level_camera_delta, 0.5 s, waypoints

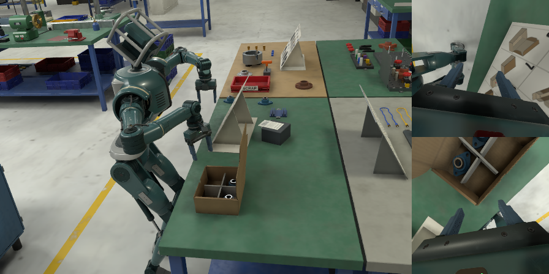R -82 828 1454, 13 99 -5, -75 7 -66, 78. L -59 825 2028, 0 100 0, 99 0 -13, 75. Base. Camera 986, -4 46 89, 100 8 0

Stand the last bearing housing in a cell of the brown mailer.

R478496650509570507497 L500500500 B500500500
